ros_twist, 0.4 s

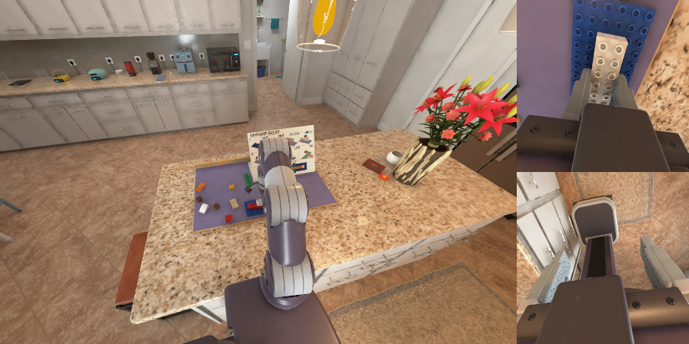R 329 -115 1221, 0 0 -100, 0 -100 0, 94. L 122 606 983, 0 0 -100, -2 -100 0, 31. Base. Head 76 45. Camera -41 80 1743, 17 69 -70, 97 -24 0

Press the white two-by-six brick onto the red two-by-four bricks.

right_twist: {linear: {x: 0.002, y: 0.002, z: 0.000}, angular: {x: 0.00, y: 0.00, z: 0.00}}
right_gripper: {position: 0.094}
left_twist: {linear: {x: -0.006, y: -0.009, z: 0.000}, angular: {x: 0.00, y: 0.00, z: 0.00}}
left_gripper: {position: 0.000}
cmd_vel: {linear: {x: 0.000, y: 0.000}, angular: {z: 0.000}}
head: {pan: 0.00, tilt: 0.00}
